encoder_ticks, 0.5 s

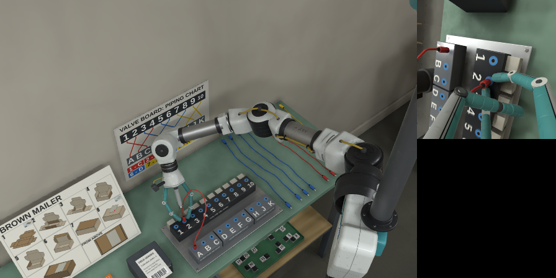R joints 78 31 -99 52 -62 83 -111, 578 -122 66, -34 37 -87, 50 -71 -49, 45, tips 0 53 154, 13 10 199, -16 8 199. Torso joints 403. Base. Camera 153 752 1565, 23 -63 -74, -95 -32 -2
2934,2405,922,2637,1347,2997,784,45,0,53,154,13,10,199,-16,8,199,403,0,0,2048

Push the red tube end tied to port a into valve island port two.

2966,2449,920,2749,1302,2947,848,52,0,53,155,23,9,202,-16,8,200,403,0,0,2048
